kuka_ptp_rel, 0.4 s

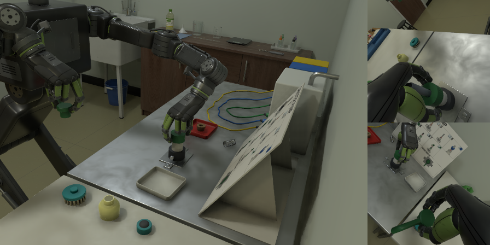R joints 69 75 -42 144 -100 87 -129, 341 -232 224, -1 0 -100, 97 26 -1, 30, tips 16 23 124, 24 67 125, 6 69 125, -10 43 56, -22 42 51. L joints 82 9 -82 44 117 -85 -85, 545 12 87, 0 1 -100, 46 89 0, 57, tips 15 -11 124, 24 -83 125, 6 -83 125, -10 -40 65, -21 -39 59. Torso joints 377. Base. Camera 910 -747 563, -37 81 -46, 89 45 7

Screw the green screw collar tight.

R: PTP_REL {A1 -0.13, A2 0.20, A3 0.05, A4 0.00, A5 0.03, A6 -0.19, A7 -0.12}
R: GRIP(15.6)
L: PTP_REL {A1 1.71, A2 13.06, A3 -6.42, A4 25.91, A5 -8.03, A6 26.18, A7 40.79}
L: GRIP(56.9)
L: SET_little({little_x -0.3, little_y 0.3, little_z 0.9})
